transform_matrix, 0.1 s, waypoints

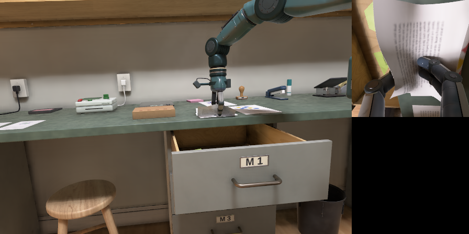R 535 316 202, -11 2 -99, 99 -3 -11, 12, tips 0 -9 122, 10 16 123, -10 18 123. Camera -228 532 336, 98 -8 -18, -9 -99 -5
matrix: 0.036 0.994 -0.107 0.535 0.999 -0.034 0.022 0.316 0.019 -0.108 -0.994 0.202; gripper: 0.012; thumb: 0.000 -0.009 0.122; index: 0.010 0.016 0.123; middle: -0.010 0.018 0.123

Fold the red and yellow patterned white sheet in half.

matrix: 0.037 0.986 -0.164 0.535 0.999 -0.034 0.020 0.317 0.014 -0.164 -0.986 0.200; gripper: 0.013; middle: -0.010 0.020 0.123
